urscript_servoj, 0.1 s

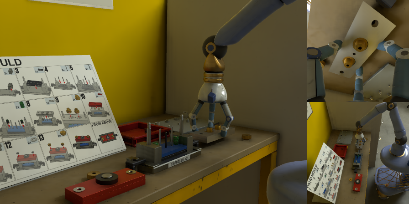R joints 37 25 41 113 -22 48 12, 472 -27 39, 1 0 -100, 100 6 1, 74, tips 0 -42 148, 38 27 146, -38 27 147. Torso joints 445. Base. Camera -137 834 295, 70 -70 -16, -71 -71 1
servoj([0.6509, 0.4405, 0.7082, 1.9802, -0.3813, 0.8429, 0.2038])
rq_move(122)
set_thumb([0.000, -0.042, 0.148])
set_index([0.038, 0.027, 0.146])
set_middle([-0.038, 0.027, 0.147])
set_torso([0.445])
set_base([0.000, 0.000, 0.0000])

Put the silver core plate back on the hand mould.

servoj([0.6731, 0.3698, 0.7476, 1.9369, -0.3098, 0.9410, 0.1623])
rq_move(148)
set_thumb([0.000, -0.005, 0.134])
set_index([0.025, -0.001, 0.140])
set_middle([-0.025, -0.001, 0.141])
